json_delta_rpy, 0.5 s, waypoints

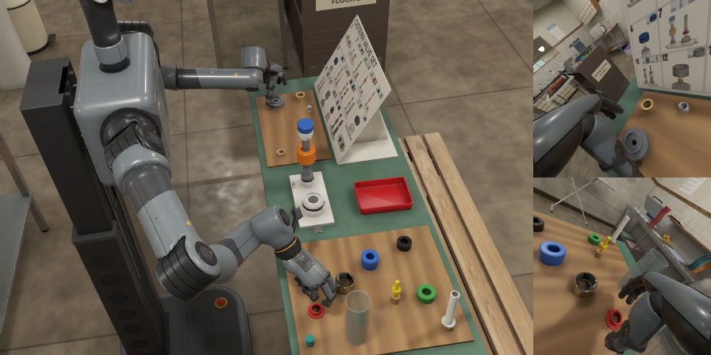R 421 -324 62, -1 -1 -100, 68 -74 0, 63, tips 17 7 123, 27 86 125, 6 86 124, -13 40 67. L 448 500 58, 0 0 -100, -52 -86 0, 96, tips 17 13 122, 29 -106 123, 6 -107 124, -13 -41 67. Base. Camera 283 -1166 1310, 4 71 -70, 99 -14 -8

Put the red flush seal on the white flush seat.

{"right": {"position": {"x": -3.8, "y": -26.7, "z": -12.4}, "rotation": {"roll": -0.3, "pitch": -0.4, "yaw": -3.5}, "thumb": {"thumb_x": 0.1, "thumb_y": 0.1, "thumb_z": 0.0}, "index": {"index_x": 0.4, "index_y": 0.1, "index_z": 0.0}, "middle": {"middle_x": 0.0, "middle_y": 0.2, "middle_z": 0.0}, "ring": {"ring_x": -0.2, "ring_y": 0.2, "ring_z": -0.8}}, "left": {"position": {"x": 0.1, "y": 0.3, "z": 0.0}, "thumb": {"thumb_x": -0.1, "thumb_y": 0.3, "thumb_z": 0.2}, "index": {"index_x": -0.2, "index_y": -0.2, "index_z": -0.1}, "middle": {"middle_x": 0.0, "middle_y": -0.2, "middle_z": 0.0}, "ring": {"ring_x": 0.0, "ring_y": 0.0, "ring_z": 0.1}}}
